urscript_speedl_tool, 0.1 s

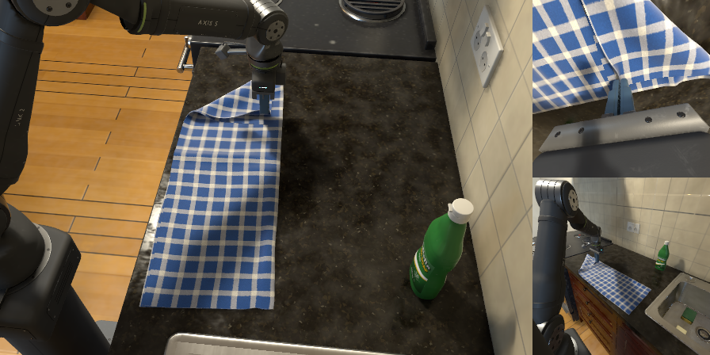R 1 755 821, 0 100 2, 4 -2 100, 2. Camera 790, 0 77 63, 100 -1 0

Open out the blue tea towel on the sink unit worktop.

speedl(in_tool([0.053, 0.069, -0.099, 0.00, 0.01, -0.59]), a=5)
rq_move(255)
